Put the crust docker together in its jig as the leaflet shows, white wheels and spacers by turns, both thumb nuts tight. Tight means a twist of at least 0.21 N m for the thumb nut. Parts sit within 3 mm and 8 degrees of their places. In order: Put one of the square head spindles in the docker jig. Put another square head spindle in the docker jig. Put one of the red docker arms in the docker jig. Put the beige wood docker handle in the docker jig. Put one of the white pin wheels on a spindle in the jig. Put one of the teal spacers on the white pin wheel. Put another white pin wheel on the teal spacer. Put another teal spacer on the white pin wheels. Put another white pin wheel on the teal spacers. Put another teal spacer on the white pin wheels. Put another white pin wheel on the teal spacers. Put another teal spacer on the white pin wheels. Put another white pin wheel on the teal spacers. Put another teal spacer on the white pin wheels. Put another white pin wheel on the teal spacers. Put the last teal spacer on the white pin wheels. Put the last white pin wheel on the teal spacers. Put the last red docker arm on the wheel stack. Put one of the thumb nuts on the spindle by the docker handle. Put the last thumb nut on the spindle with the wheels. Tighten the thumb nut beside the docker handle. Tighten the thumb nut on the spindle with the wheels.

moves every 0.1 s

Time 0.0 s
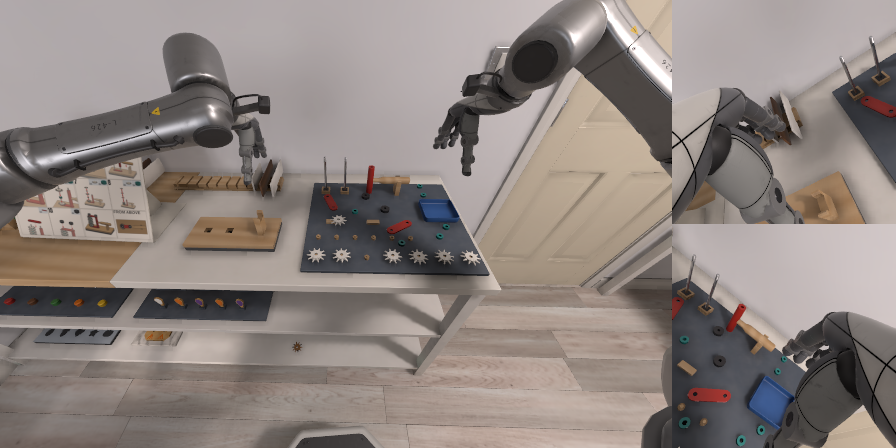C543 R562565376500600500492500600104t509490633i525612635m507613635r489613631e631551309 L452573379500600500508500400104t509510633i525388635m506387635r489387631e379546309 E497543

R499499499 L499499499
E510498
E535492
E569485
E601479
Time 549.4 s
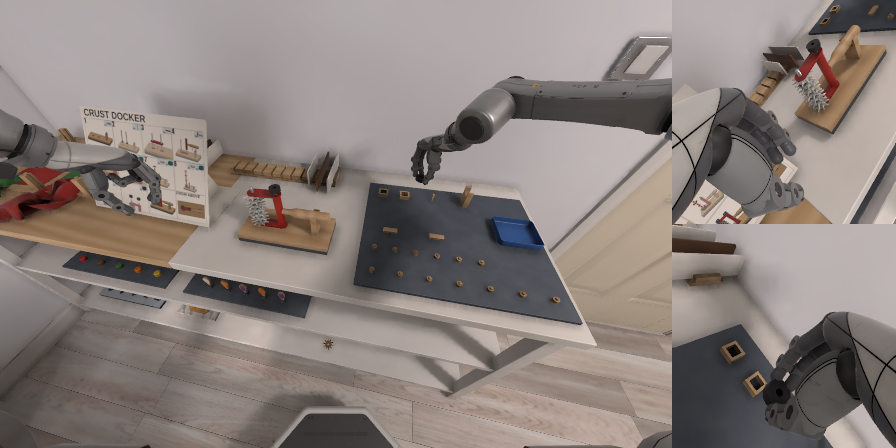C545 R558600397500600501476499597022t515531634i526569635m507568635r489546560e624528311 L398584346500600500439500421030t515472635i526426636m507426635r489456571e352521248 E500546

R461469491500499500500t500517495
R457475490500496500500t500517495e480485513
R454480489499493500500t500517495
R453485487499493500500t500517495
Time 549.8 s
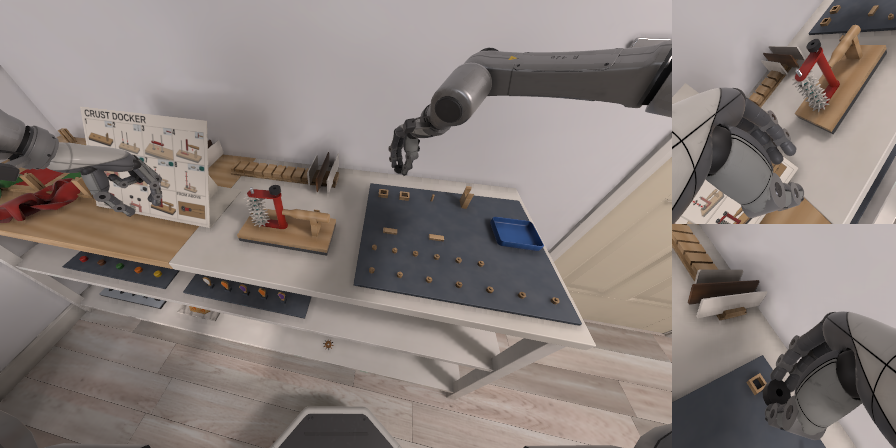C545 R540591393501600500470500595022t515531634i526569635m507568635r489546560e616522315 L398585346501600500439500421030t515472635i526426636m507426635r489456571e352521248 E500546

R453491486500494500500t500517495
R452493487500494500500t500517495
R452495487500494500500t500517495e471494516
R451494487500494501500t500517495
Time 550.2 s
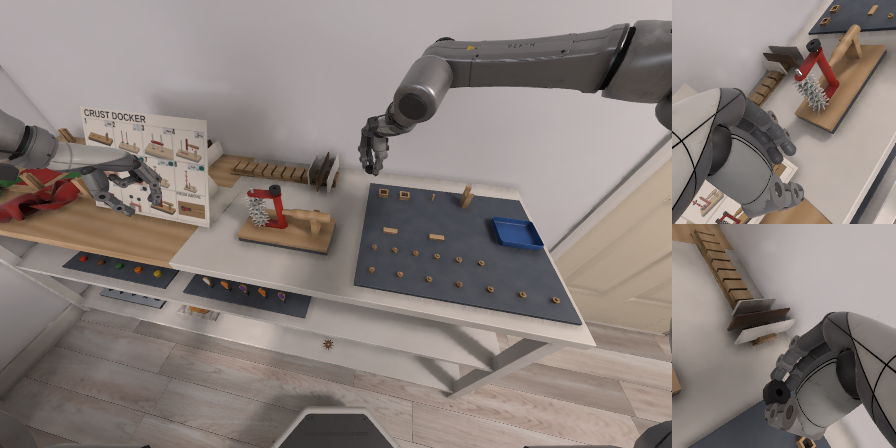C545 R519588387501600500462500592022t515531634i526569635m507568635r489546560e605519321 L398584346500600500439500421030t515472635i526426636m507426635r489456571e352521248 E500546

R452494488500494501500t500517495
R452493488500494501500t500517495
R452494487500494500500t500517495
R451494486500495500500t500517495
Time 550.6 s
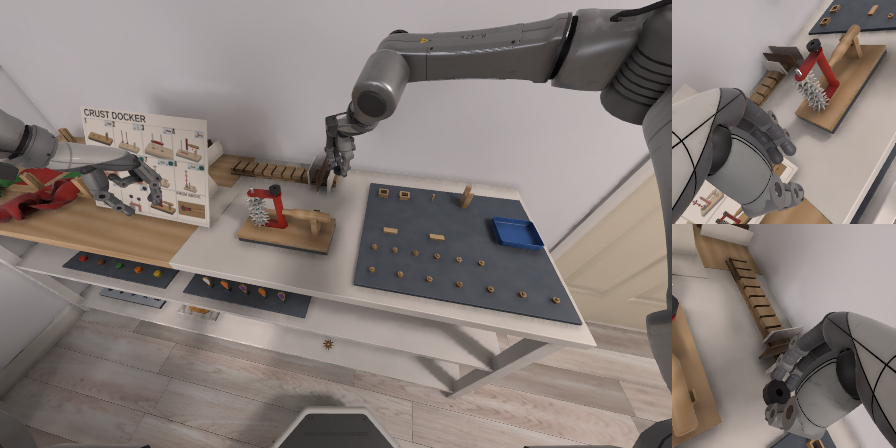C545 R499586382501600500454501589022t515531634i526569635m507568635r489546560e592517327 L399584346500600500439500421030t515472635i526426636m507426635r489456571e352521248 E500546

R451495486501495501500t500517495
R451494487501494501500t500517495e461496510
R451494488500494501500t500517495
R450495489500494500500t500517495
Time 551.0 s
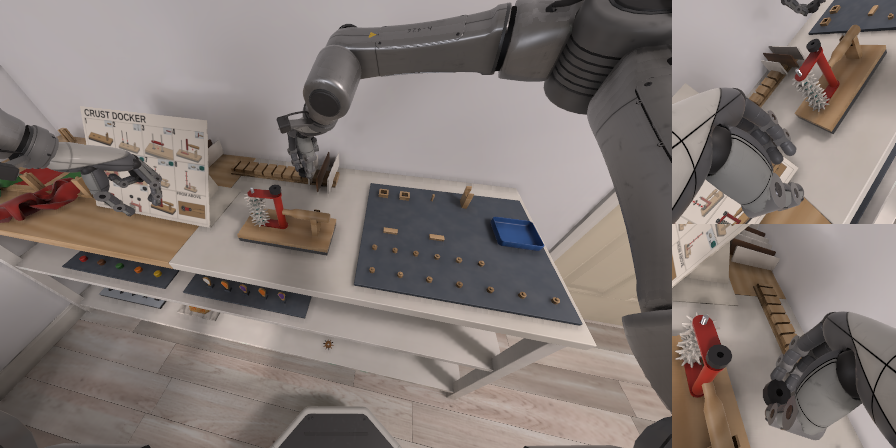C545 R478584377500600500447500585022t515531634i526569635m507568635r489546560e576515331 L399584346500600500439500421030t515472635i526426636m507426635r489456571e352521248 E500546

R451498492500495500500t500517495
R451499495t500517495
R454501498t500517495
R457502500t500517495
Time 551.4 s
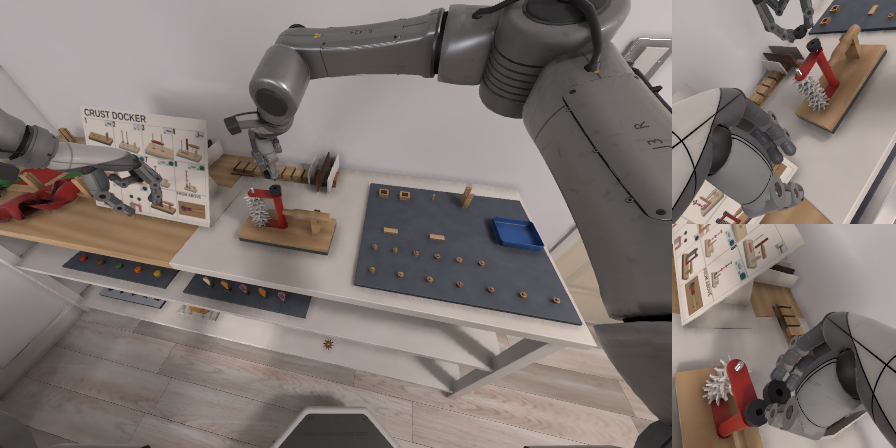C545 R460584375501600499444501583022t515531634i526569635m507568635r489546560e557517333 L399584346500600500439500421030t515472635i526426636m507426635r489456571e353521248 E500546

R463504501t500517495
R470507501t500517495
R480510501t500517495
R490514501t500517495
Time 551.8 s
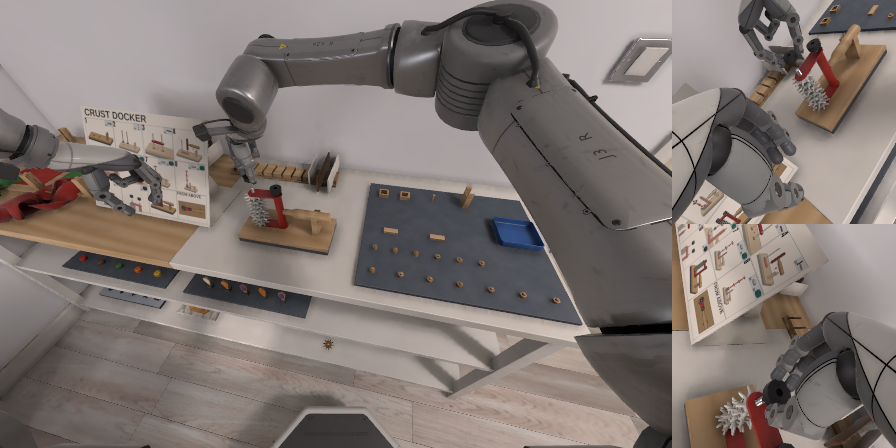C545 R446588376501600499444501583022t515531634i526569635m507568635r489546560e544521333 L399584346501600500439500421030t515472635i526426636m507426635r489456571e353521248 E500546

R497513501t500515496i499493498m500494498
R500510500501500501500t499512497i499495499m500495499
R502505499t499512497
Rt499512497m500494498
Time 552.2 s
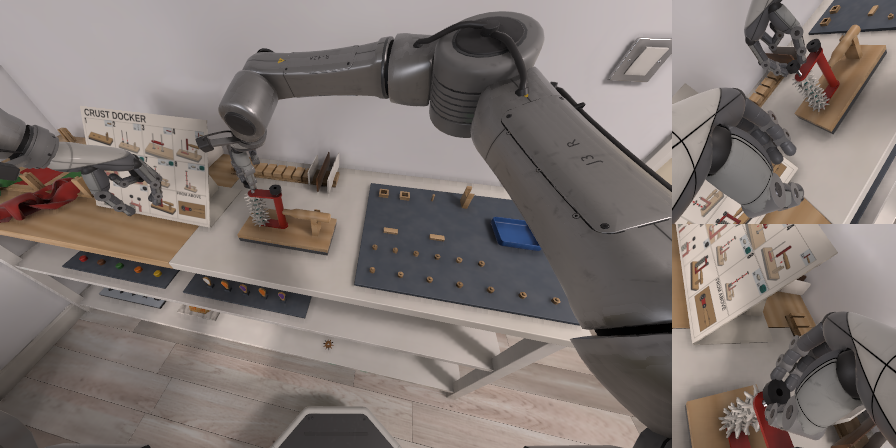C545 R445592376500600500444500583023t515531634i526570635m507569636r489546560e543524334 L399584346501600500439500421030t515472635i526426636m507426635r489456571e353521248 E500546

Rt499512496i499494498
R501499499t499512497
Rt499512497
R501499499501500500500t499512497
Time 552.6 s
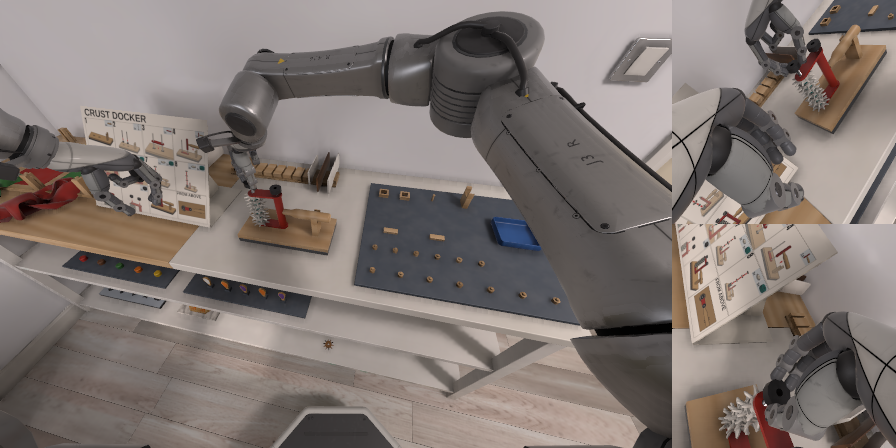C545 R445592376500600500444500583022t515531634i526570635m507569636r489546560e543524334 L399584346501600500439501421030t515472635i526426636m507426635r489456571e353521248 E500546

R503499498502500499500t499512497
R503498498502500498500t499512497
Rt499512497
R501500498t499512497
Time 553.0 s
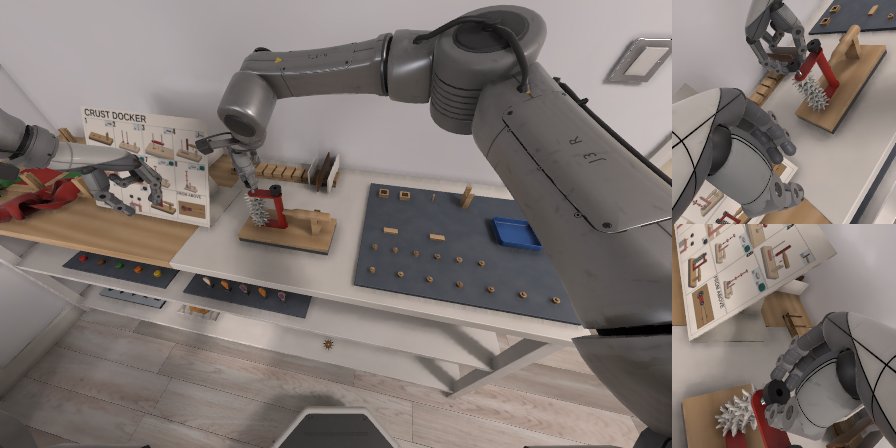C545 R446592376502600502444499583022t515531634i526570635m507569636r489546560e542523333 L399584346501600500439501421030t515472635i526426636m507426635r489456571e353521248 E500546

Rt499512497
Rt499512497
R501500499t499512497
R501501499t499512497
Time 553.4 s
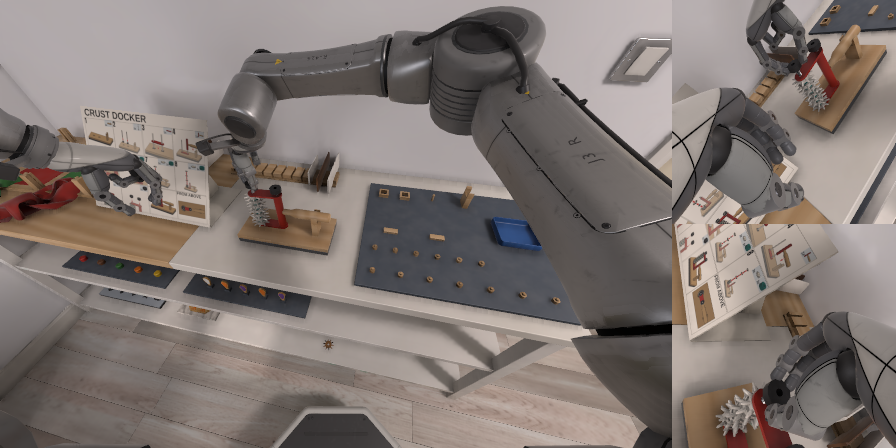C545 R446593376502600502444499583022t515531634i526570635m507569636r489546560e542523333 L399584346501600500439500421030t515472635i526426636m507426635r489456571e353521248 E500546

R501501499t499512497
Rt499512497
Rt499512497
Rt499512497
Rt500512497
Rt500512497
Rt500512497
R502499499t500512497
Rt500512497
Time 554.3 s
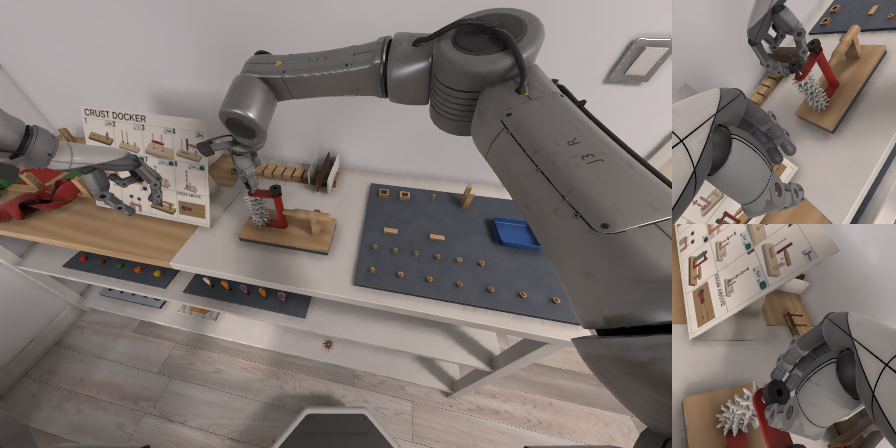C545 R446593376502600502444499583022t515531634i526570635m507569636r489546560e542523333 L399584346501600500439501421030t515472635i526426636m507426635r489456571e353521248 E500546

Rt500512497
Rt500512497
Rt500512497
Rt500512497
Rt500512497
R502499498t500512497
R502500498t500512497
R501500499499500501500t500512497
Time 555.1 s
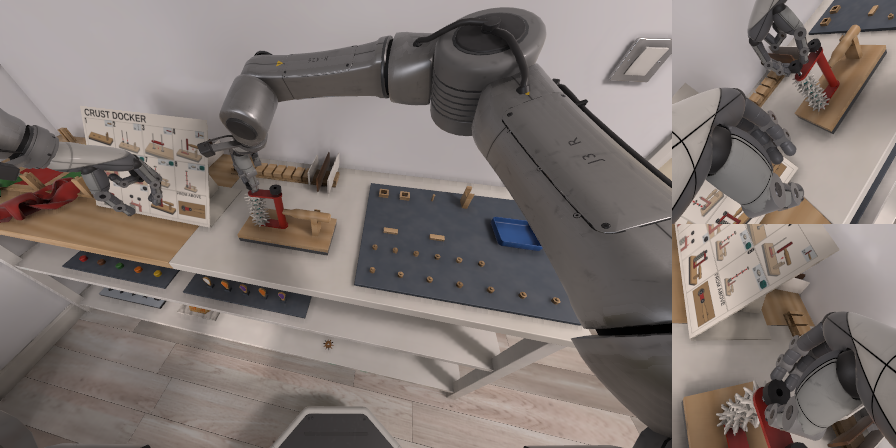C545 R446593376502600502444499583022t515531634i526570635m507569636r489546560e543523333 L399584346501600500439501421030t515472635i526426636m507426635r489456571e353521248 E500546

R501500499t500512497
R501500499t500512497
R501501498t500512497
R501501498500500501500t500512497
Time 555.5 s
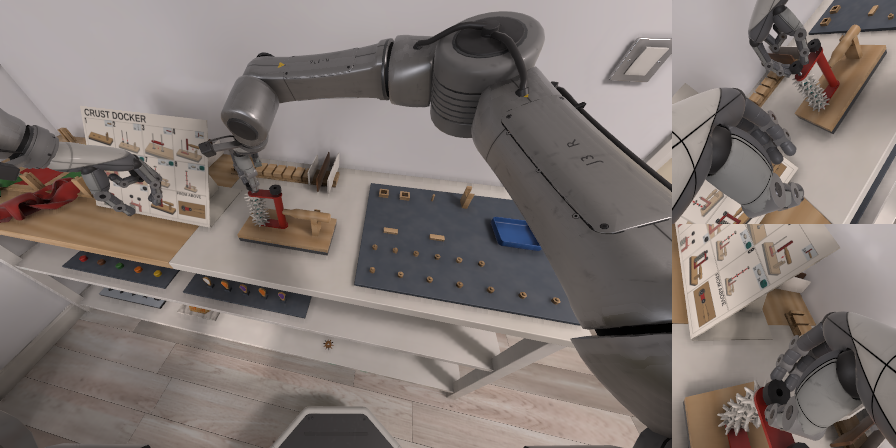C545 R446594376501600501444500583022t515531634i526570635m507569636r489546560e543524334 L399584346501600500439500421030t515472635i526426636m507426635r489456571e353521248 E500546

Rt500512497
R501499499t500512497m499494497
R500500499499501500500t500512497
R500500499499504500500t500512497
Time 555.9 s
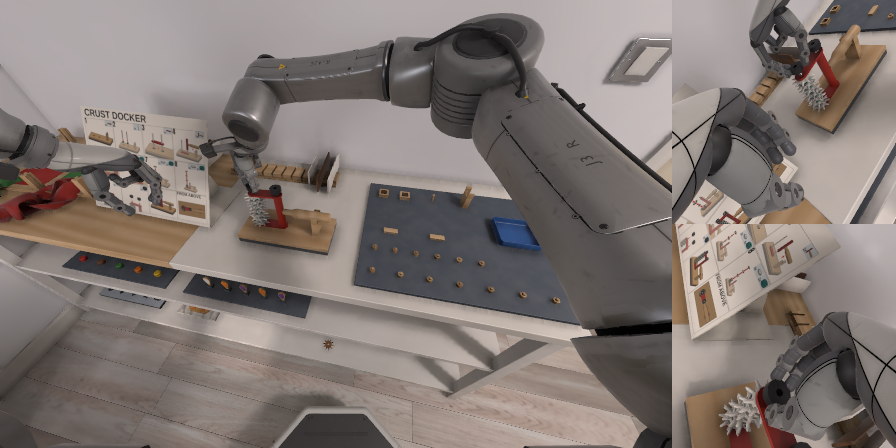C545 R446594376501600501445500583022t515531634i526570635m507568635r489546560e543524334 L399584346501600500439500421030t515472635i526426636m507426635r489456571e353521248 E500546

R501499499500508501500t500512497
R502498498501513501500t500512497
R502498498501517500500t500512497
R501499498500521499500t500513497
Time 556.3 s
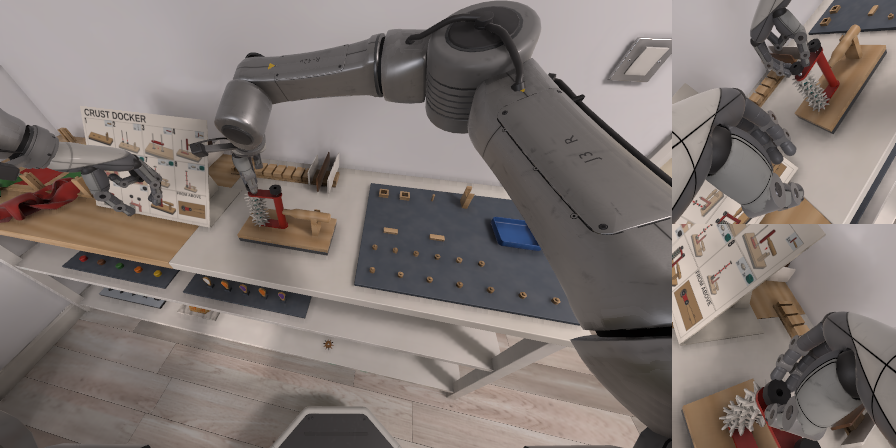C545 R446594376500600500460499592022t515531634i526570635m506568635r489546560e539521332 L399584346501600500439500421030t515472635i526426636m507426635r489456571e352521248 E500546

R500499498500525499500t500515496i498493499m500493498
R500499498500527500500t500517495i498492498
R500499499501527500500t500517495m500492497
R501499499501528499500t500517495
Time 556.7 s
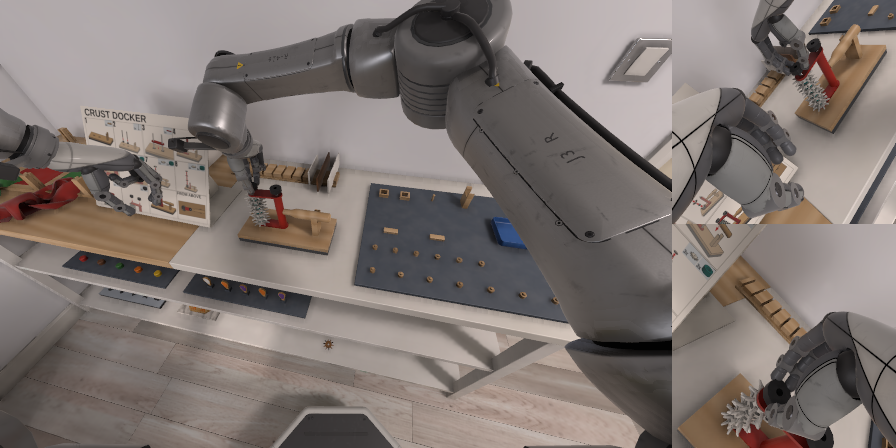C545 R446594376500600500496500600022t515531634i526570635m507569636r489546560e529519328 L399584346501600500439500421030t515472635i526426636m507426635r489456571e353521248 E500546

R501499498500528499500t500517495
R500499498500527500500t500517495
R500499498500527500500t500517495
R501500498500527499500t500517495
